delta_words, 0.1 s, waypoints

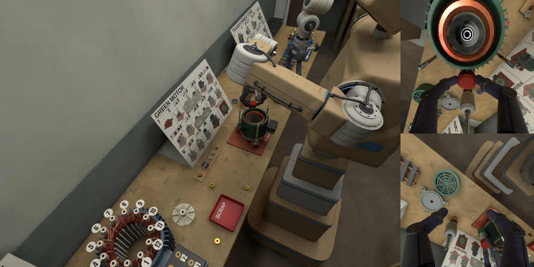R 351 650 874, -6 100 -1, 9 0 -100, 75, tips 0 -46 146, 0 46 147. L 172 719 777, 2 99 15, -100 2 -3, 27, tips 0 21 145, 0 -23 146. Base. Camera 862, -7 76 65, 100 9 0

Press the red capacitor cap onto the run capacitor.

R right 0 tipaway 0 close 1t500500500i500500500 L left 1 down 8 tipaway 1 close 15t500468483i500546472 B500499500
